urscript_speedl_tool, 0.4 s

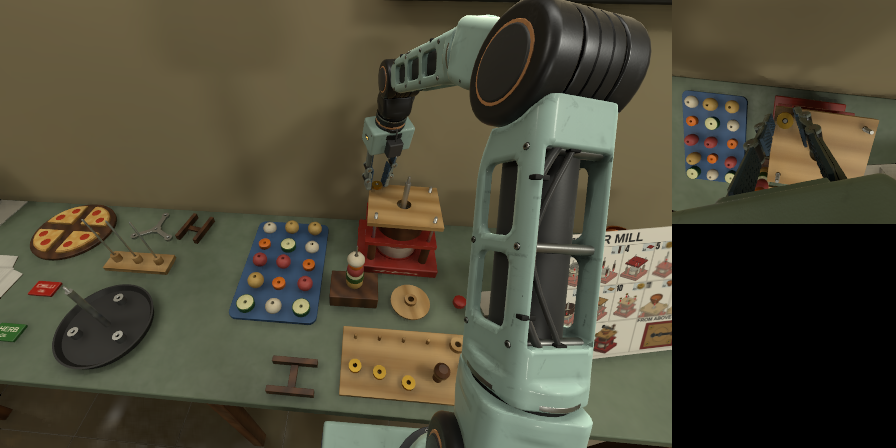R 107 494 636, -4 98 19, 96 -1 28, 36. Base. Head 4 46. Camera 706, 0 72 69, 100 0 0

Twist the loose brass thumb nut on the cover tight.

speedl(in_tool([-0.001, -0.003, 0.000, 0.33, 0.01, -1.68]), a=5)
rq_move(217)
set_base([0.000, 0.000, 0.000])
set_head([0.00, 0.00])
